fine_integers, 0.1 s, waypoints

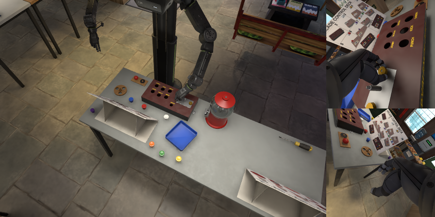R 396 -298 1013, 0 0 -100, 76 65 0, 50, tips 13 8 104, 20 71 106, 5 71 105, -8 34 56, -18 33 50. L 439 417 875, 1 -1 -100, -74 67 -1, 16, tips 11 -23 104, 22 -51 106, 4 -52 105, -9 -34 48, -18 -35 43. Base. Camera 1252 720 2090, -47 -25 -84, -48 88 0
39649,-29826,101262,-13204,-28478,-6,4961,1257,832,10407,1987,7055,10562,523,7052,10507,-801,3402,5564,-1796,3288,5005,43901,41738,87525,-12631,28671,-197,1614,1113,-2281,10363,2151,-5084,10616,355,-5226,10484,-858,-3431,4782,-1807,-3490,4271,0,0,0

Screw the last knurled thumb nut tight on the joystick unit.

39594,-29814,101274,-13202,-28474,-4,5033,1255,738,10492,1984,7073,10563,541,7043,10582,-801,3402,5572,-1783,3289,5013,44050,41899,87499,-12680,28634,-217,2001,1115,-2172,10368,2074,-5382,10645,294,-5481,10509,-781,-3348,4858,-1773,-3494,4251,3,-8,-5
